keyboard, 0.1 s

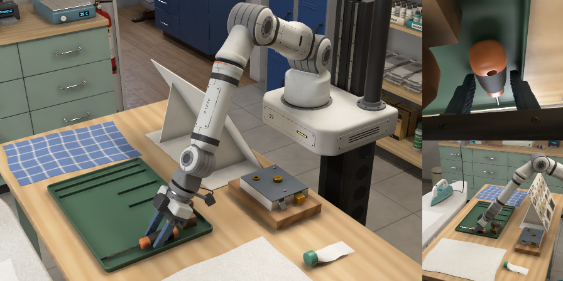R -161 911 1185, -51 82 -26, 45 0 -89, 45. Base. Camera 933, -1 47 88, 100 2 0

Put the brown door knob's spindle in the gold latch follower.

> r2
